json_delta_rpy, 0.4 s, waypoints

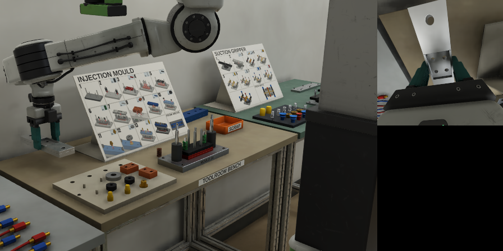R 858 85 70, 0 0 -100, 2 -100 0, 56. Base. Camera -398 848 570, 63 -72 -30, -75 -66 2

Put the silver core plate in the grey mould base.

{"arm": {"position": {"x": 0.1, "y": 0.0, "z": 1.5}, "grip": 0.48}, "base": {"forward": -9.3, "left": -12.2, "turn_left": 0.6}}
